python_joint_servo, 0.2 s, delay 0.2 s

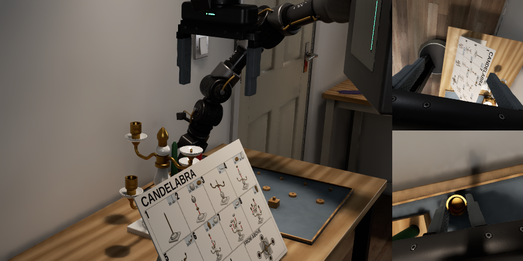R joints 65 50 -121 71 -21 -21 -41, 542 -532 843, 39 -20 -90, -45 -89 0, 29. L joints 138 42 -121 126 -73 30 -130, 420 294 1307, 0 0 -100, 87 -50 -1, 110. Torso joints 930. Camera 399 1166 1507, 5 -95 -31, -100 -7 3
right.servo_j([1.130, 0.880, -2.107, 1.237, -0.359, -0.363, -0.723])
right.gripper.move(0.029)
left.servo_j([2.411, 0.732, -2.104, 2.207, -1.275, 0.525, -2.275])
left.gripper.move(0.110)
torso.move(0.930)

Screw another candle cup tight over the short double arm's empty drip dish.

right.servo_j([1.194, 0.934, -2.094, 1.331, -0.422, -0.391, -0.724])
right.gripper.move(0.018)
left.servo_j([2.410, 0.731, -2.104, 2.205, -1.275, 0.525, -2.277])
